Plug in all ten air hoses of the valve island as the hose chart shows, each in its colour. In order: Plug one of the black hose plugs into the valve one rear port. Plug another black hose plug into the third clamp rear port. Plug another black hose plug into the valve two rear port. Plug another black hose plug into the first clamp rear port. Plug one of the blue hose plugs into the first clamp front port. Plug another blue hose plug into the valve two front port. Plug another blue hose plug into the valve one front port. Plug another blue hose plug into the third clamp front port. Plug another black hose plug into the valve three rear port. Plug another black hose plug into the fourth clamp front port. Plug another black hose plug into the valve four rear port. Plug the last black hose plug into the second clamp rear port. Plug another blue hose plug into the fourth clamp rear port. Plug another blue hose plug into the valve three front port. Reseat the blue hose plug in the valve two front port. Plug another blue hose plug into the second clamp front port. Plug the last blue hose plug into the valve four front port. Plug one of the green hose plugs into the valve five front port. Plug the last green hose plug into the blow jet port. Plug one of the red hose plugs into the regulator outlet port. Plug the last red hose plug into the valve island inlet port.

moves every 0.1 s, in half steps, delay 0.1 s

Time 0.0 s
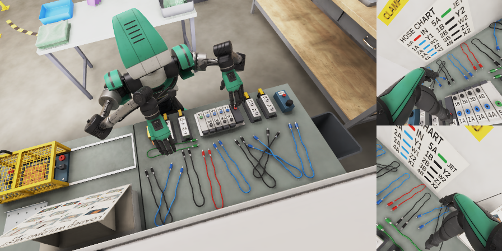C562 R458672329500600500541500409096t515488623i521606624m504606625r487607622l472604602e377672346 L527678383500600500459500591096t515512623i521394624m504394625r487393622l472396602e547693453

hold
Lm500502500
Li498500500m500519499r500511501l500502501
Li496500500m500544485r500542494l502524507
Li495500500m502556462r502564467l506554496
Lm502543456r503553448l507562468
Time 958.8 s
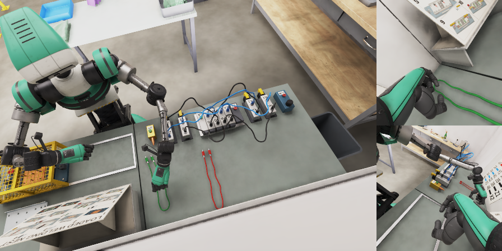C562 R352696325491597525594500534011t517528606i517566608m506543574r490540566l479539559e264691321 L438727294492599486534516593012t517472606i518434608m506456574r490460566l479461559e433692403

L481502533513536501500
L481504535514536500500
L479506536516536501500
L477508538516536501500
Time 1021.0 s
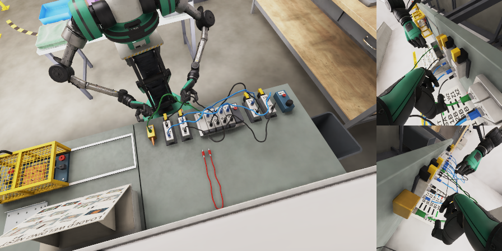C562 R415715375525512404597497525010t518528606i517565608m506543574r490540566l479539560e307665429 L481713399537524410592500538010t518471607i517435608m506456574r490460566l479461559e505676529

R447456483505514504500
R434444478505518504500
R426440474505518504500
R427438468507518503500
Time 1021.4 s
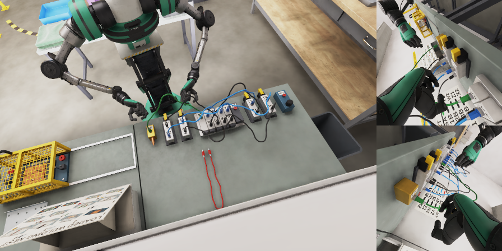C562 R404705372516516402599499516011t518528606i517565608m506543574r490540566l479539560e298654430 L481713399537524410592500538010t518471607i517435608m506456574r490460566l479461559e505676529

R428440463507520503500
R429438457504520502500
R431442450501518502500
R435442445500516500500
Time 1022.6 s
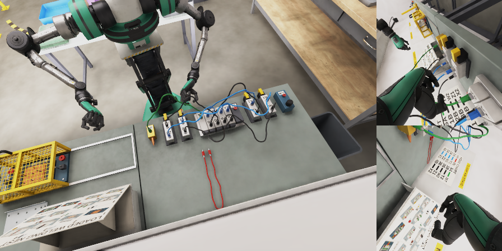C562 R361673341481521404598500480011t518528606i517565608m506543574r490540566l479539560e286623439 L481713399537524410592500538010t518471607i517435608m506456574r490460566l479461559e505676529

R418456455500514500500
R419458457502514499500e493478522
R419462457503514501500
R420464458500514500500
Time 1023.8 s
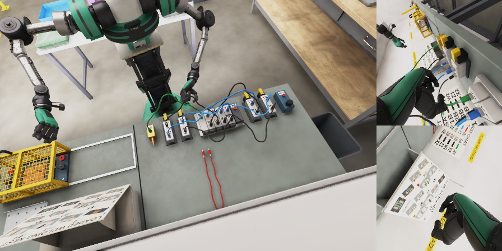C562 R326657323463522410592500462011t518528606i517565608m506543574r490540566l479539560e285615445 L481713399537524410592500538010t518471607i517435608m506456574r490460566l479461559e506676529

hold
hold
hold
R501500502
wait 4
B500501501
B501501503
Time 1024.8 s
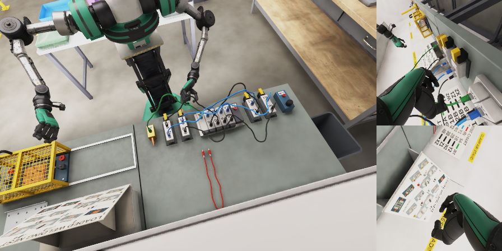C562 R327658323463522410592500462011t518528606i517565608m506543574r490540566l479539560e285615445 L481713399537524410592500538010t518471607i517435608m506456574r490460566l479461559e506676529

B501501505
B502501506
B502502507
B503502509
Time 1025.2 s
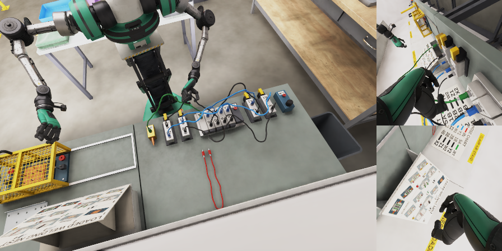C562 R330657322464522409593500463011t518528606i517565608m506543574r490540566l479539560e286615443 L483713400538524411592500540010t518471607i517435608m506456574r490460566l479461559e506676530

R502500499 B503502510
B504503512
B504503513
B504504515
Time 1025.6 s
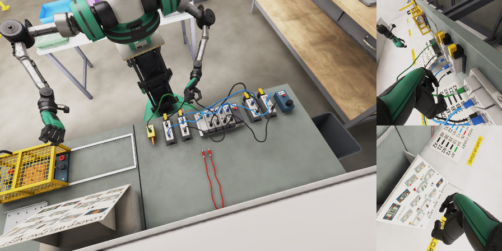C562 R338658319467522408594500466011t518528606i517565608m506543574r490540566l479539560e290615438 L488713402541524412590500543010t518471607i517435608m506456574r490460566l479461559e506676533

B504504516
B505504517
B505504518
B506504519
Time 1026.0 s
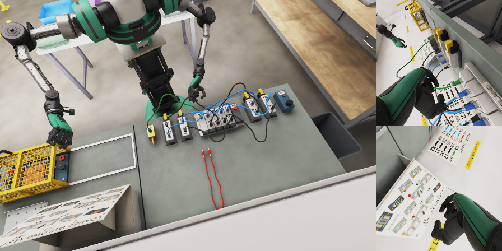C562 R348657315471522407596500471011t518528606i517565608m506543574r490540566l479539560e295615432 L495713405545524414588500547010t518471607i517435608m506456574r490460566l479461559e507676537

B506505520
B506505521
L500500500 B506505523
B507505524
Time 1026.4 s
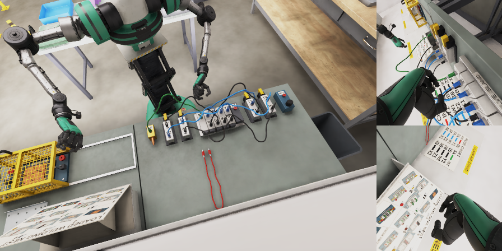C562 R362658311477522405597500476011t518528606i517565608m506543574r490540566l479539560e302615425 L503713409550525417585500552010t518471607i517435608m506456574r490460566l479461559e507676542

B507506524
B507506524
B507506525
B508506526
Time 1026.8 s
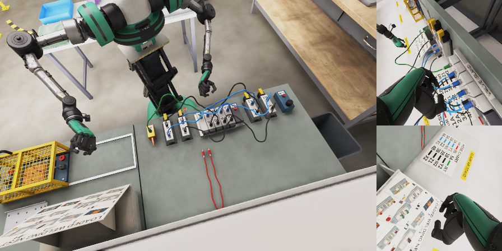C562 R378658307483522404599500483011t518528606i517565608m506543574r490540566l479539560e311615416 L512713415556524421582500558010t518471607i517435608m506456574r490460566l479461559e507676547

B508506526
B508506526
B507506527
B507506527
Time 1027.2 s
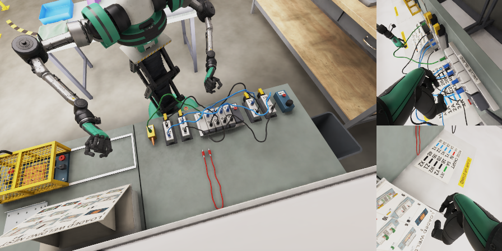C562 R396658304491522403600500490011t518528606i517565608m506543574r490540566l479539560e320615408 L522713421562525425577500564010t518471607i517435608m506456574r490460566l479461559e507676553

B508506527
B508507527
B508506527
B508506526
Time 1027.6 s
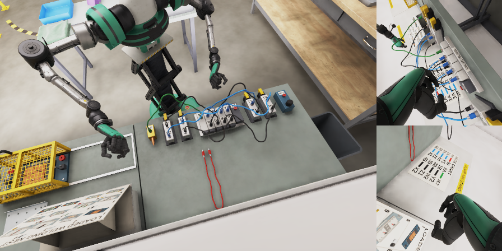C562 R415658303498522403600500498011t518528606i517565608m506543574r490540566l479539560e331615401 L531713429567525430572500569010t518471607i517435608m506456574r490460566l479461559e506676560

B508506526
B507506526
B507506526
B507506525
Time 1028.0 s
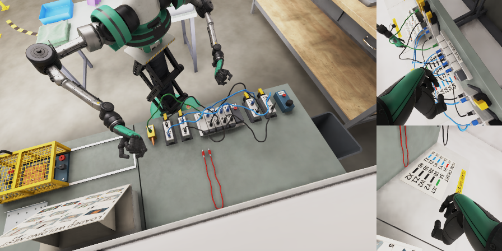C562 R432658303505522403600500505011t518528606i517565608m506543574r490540566l479539560e342615394 L539713437572524435567500574010t518471607i517435608m506456574r490460566l479461559e505676565

B507506524
B507505523
B507505523
B506505522
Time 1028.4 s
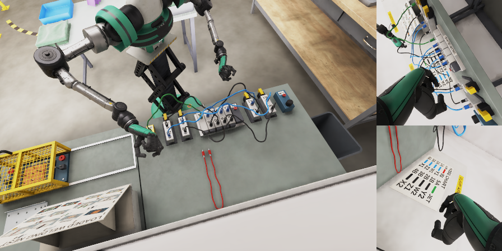C562 R448658304511522403599500512011t518528606i517565608m506543574r490540566l479539560e352615389 L546713445576524440562500579010t518471607i517435608m506456574r490460566l479461559e504676571

B506505521
B506505520
B506504519
B505504517
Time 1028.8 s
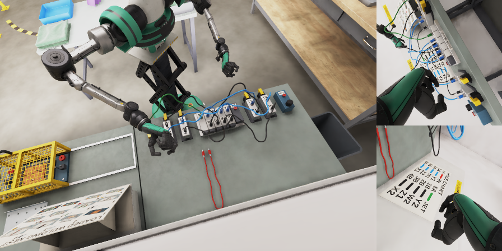C562 R462657306517522404598500517011t518528606i517565608m506543574r490540566l479539560e361615385 L552713452579524444557500582010t518471607i517435608m506456574r490460566l479461559e502676575

B504504516
B504504515
B504503514
B504503512
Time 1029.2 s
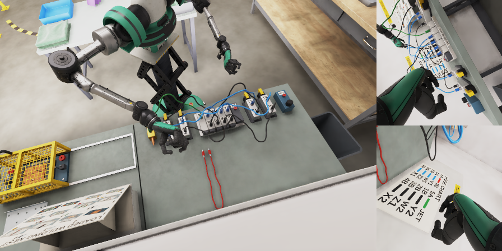C562 R472657307521522405598500522011t518528606i517565608m506543574r490540566l479539560e368615383 L555713458582524448554500584010t518471607i517435608m506456574r490460566l479461559e501676578

B503503511
B503502510
B502501508
B502501506
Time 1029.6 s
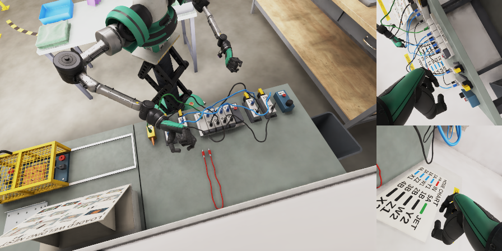C562 R479658309524522405597500524011t518528606i517565608m506543574r490540566l479539560e373615381 L558713461583525450551500586010t518471607i517435608m506456574r490460566l479461559e500676580

B501501505
B501501504
hold
hold
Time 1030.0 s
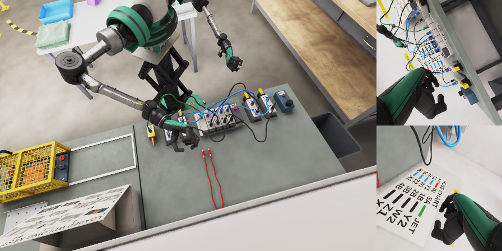C562 R481658309525522406597500525011t518528606i517565608m506543574r490540566l479539560e374615381 L559713463584524451550500586010t518471607i517435608m506456574r490460566l479461559e499676581

B501499501
B503497503
B504495504
B505494505
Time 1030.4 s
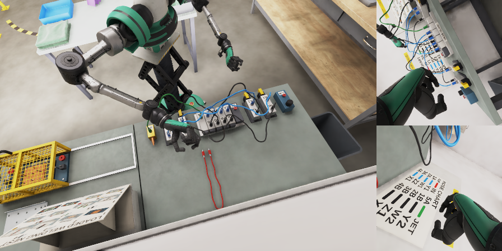C562 R483657309525522406597500526011t518528606i517565608m506543574r490540566l479539560e375615379 L559713462584524452550500587010t518471607i517435608m506456574r490460566l479461559e499676580

B506492506
B507491508
B507489509
B508489510
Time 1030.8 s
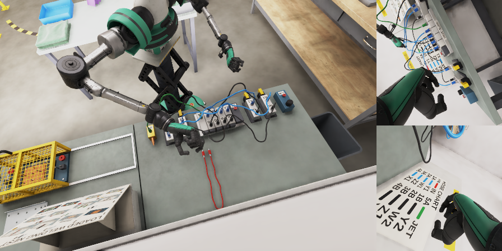C562 R487658305527522406596500528011t518528606i517565608m506543574r490540566l479539560e378615374 L560713461585524453548500588010t518471607i517435608m506456574r490460566l479461559e498676578

B509488511
B510487511
B511486512
B511486512
